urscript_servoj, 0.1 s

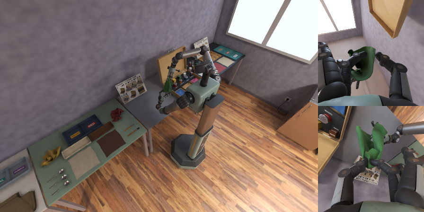R joints 126 21 -107 100 -70 24 41, 546 -39 482, 16 14 -98, -65 76 0, 0, tips 0 -12 144, 23 77 145, 0 4 142, -23 78 145. L joints 33 8 -83 29 71 58 3, 597 1 221, 42 -79 45, 88 47 0, 19, tips 0 20 144, 23 -100 132, 0 -17 146, -23 -103 129. Torso joints 893. Base. Camera -487 985 1618, 50 -41 -76, -64 -77 -1
servoj([2.1995, 0.3716, -1.8719, 1.7534, -1.2215, 0.4209, 0.7199]) # right
rq_move(255) # right
set_thumb([0.000, -0.012, 0.144]) # right
set_index([0.023, 0.077, 0.145]) # right
set_middle([0.000, 0.004, 0.142]) # right
set_ring([-0.023, 0.078, 0.145]) # right
servoj([0.5732, 0.1436, -1.4489, 0.5078, 1.2443, 1.0152, 0.0594]) # left
rq_move(217) # left
set_thumb([0.000, 0.020, 0.144]) # left
set_index([0.023, -0.100, 0.132]) # left
set_middle([0.000, -0.017, 0.146]) # left
set_ring([-0.023, -0.103, 0.129]) # left
set_torso([0.893])
set_base([0.000, 0.000, 0.0000])

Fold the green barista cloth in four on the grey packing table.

set_thumb([0.000, 0.005, 0.135]) # right
set_middle([0.000, -0.017, 0.131]) # right
set_ring([-0.023, 0.077, 0.146]) # right
rq_move(230) # left
set_thumb([0.000, 0.017, 0.145]) # left
set_index([0.023, -0.103, 0.129]) # left
set_middle([0.000, -0.013, 0.147]) # left
set_ring([-0.023, -0.104, 0.129]) # left
set_base([0.000, 0.000, 0.0001])
